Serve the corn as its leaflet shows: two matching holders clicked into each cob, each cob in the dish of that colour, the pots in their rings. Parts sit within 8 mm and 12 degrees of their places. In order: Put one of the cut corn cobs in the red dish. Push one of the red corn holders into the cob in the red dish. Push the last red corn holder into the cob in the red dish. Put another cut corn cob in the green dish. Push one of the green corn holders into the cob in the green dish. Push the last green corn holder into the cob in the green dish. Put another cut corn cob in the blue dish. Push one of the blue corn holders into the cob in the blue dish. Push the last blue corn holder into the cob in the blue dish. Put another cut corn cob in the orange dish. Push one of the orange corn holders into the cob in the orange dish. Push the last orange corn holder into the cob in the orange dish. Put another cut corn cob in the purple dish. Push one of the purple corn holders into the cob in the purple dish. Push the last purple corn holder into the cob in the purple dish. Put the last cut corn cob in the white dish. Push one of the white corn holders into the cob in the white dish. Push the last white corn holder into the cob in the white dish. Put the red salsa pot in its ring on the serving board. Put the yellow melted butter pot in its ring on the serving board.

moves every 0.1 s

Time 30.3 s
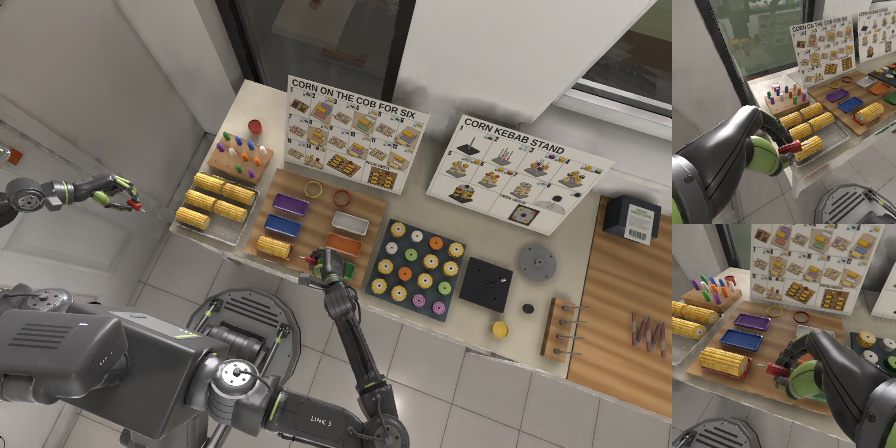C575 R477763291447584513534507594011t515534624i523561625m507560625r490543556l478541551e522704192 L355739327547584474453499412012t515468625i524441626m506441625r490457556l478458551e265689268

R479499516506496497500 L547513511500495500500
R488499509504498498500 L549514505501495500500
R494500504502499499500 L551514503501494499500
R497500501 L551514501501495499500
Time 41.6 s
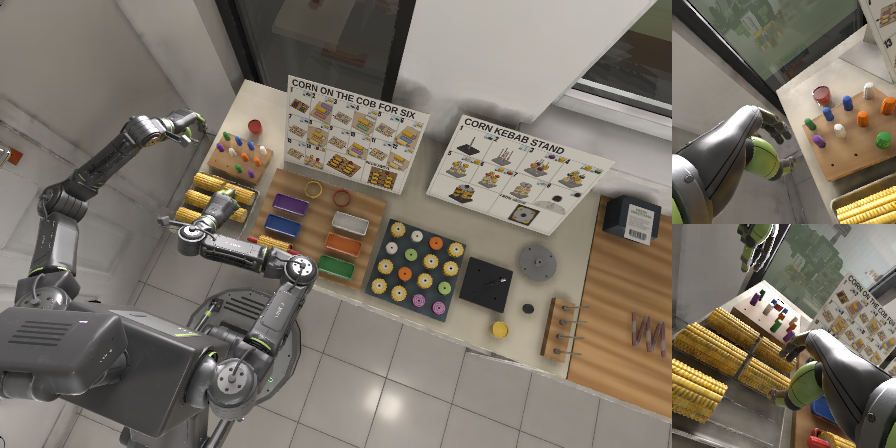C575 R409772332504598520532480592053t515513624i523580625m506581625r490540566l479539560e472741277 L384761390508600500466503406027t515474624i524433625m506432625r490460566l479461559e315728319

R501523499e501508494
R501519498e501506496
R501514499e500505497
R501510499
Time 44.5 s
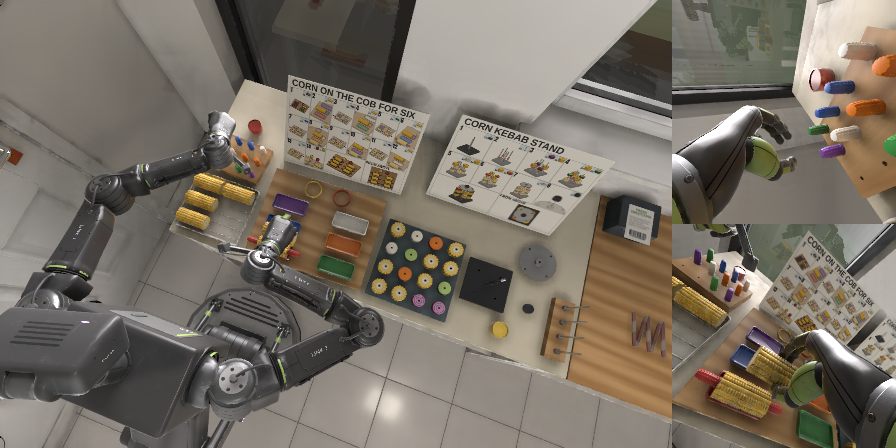C575 R457759308500599510531490595040t515520624i523574626m506574625r490542556l478542551e514729241 L397761396434567534456502410027t515474624i524433625m506432625r490460566l479461559e351722325

R547497474497500501500e524475438 L509501502507502516500
R546499474497500501500 L507500501506501513500
R546501474496499501500 L505500501505501509500
R546504474 L502500501503501505500
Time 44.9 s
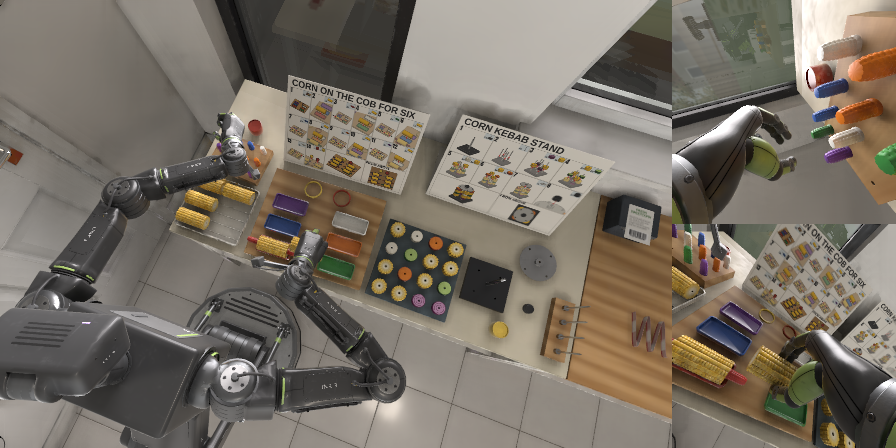C575 R478759297498600505530496595040t515520624i523574626m506574625r490542556l478542551e523717214 L401761397422549540455500411027t515474624i524433625m506432625r490460566l479461559e360722323

R544505475497500501500 L500500500501501503500
R535505480
R525503486498500500500
R516502491
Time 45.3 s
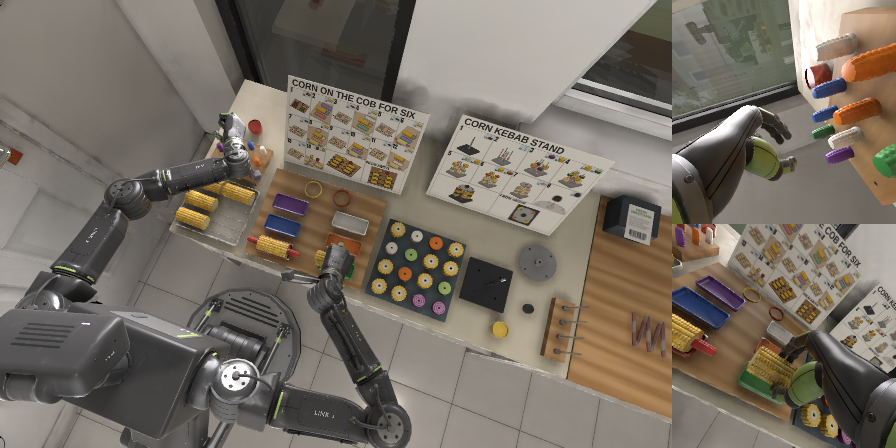C575 R492762290497600502530499595040t515520624i523574626m506574625r490542556l478542551e522706196 L401761398421547541454499411027t515474624i524433625m506432625r490460566l479461559e361722323

R508501495
hold
R499498499500500500500
R499498499
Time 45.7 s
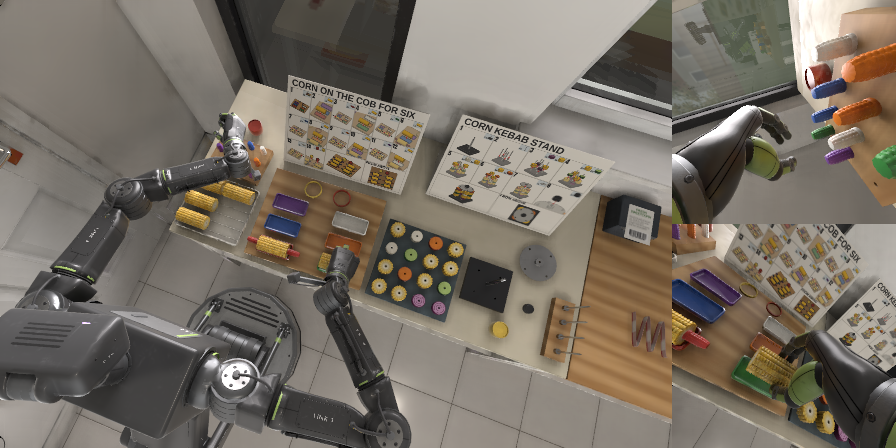C575 R496762288497600501530500595040t515520624i523574626m506574625r490542556l478542551e522704194 L401761398421547541454499411027t515474624i524433625m506432625r490460566l479461559e361722323

hold
hold
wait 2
R498498500
R497498500 L498499500
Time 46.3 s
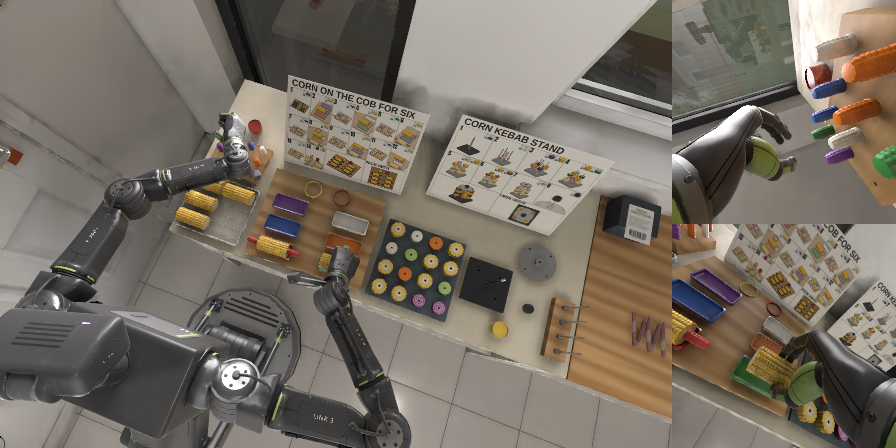C575 R496762288497600501530500595040t515520624i523574626m506574625r490542556l478542551e522704194 L401761398422547541454499411027t515474624i524433625m506432625r490460566l479461559e361722323

R497498500
hold
R498498500 L498499499
hold
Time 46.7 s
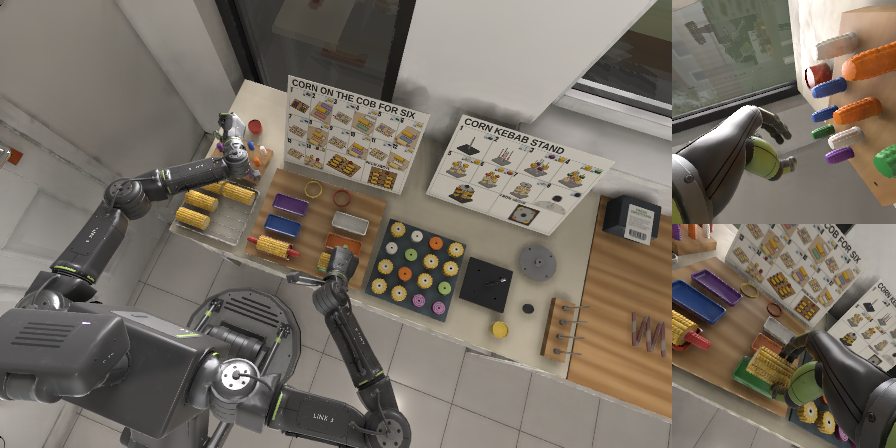C575 R495762288497600501530500595040t515520624i523574626m506574625r490542556l478542551e522705194 L401761398422547541454499411027t515474624i524433625m506432625r490460566l479461559e361722323

R499499500t500521495m500490498r500501499 L498501500
R499509501t500519496i499490498m500491498 L498511503501499500500
R499520503500499500500t500517496m500492498 L498522505
R499524503t501516497i500491498 L498527503
